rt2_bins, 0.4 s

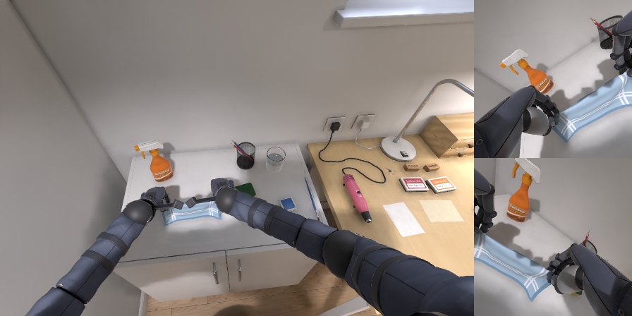R 563 15 867, 5 9 -99, 100 6 6, 0, tips 17 45 122, 22 57 125, 4 53 124, -12 51 122, -27 53 109. L 553 194 866, 7 -8 -99, -100 -6 -6, 0, tips 17 -45 122, 22 -58 126, 4 -55 124, -12 -51 122, -27 -53 109. Camera 126 -9 1629, 63 -7 -77, -11 -99 0

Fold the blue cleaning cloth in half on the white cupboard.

0 123 128 126 127 132 128 254 128 128 128 128 128 128 128 128 128 128 128 128 128 128 128 123 129 127 129 133 128 255 128 128 128 128 128 128 128 128 128 128 128 128 128 128 128
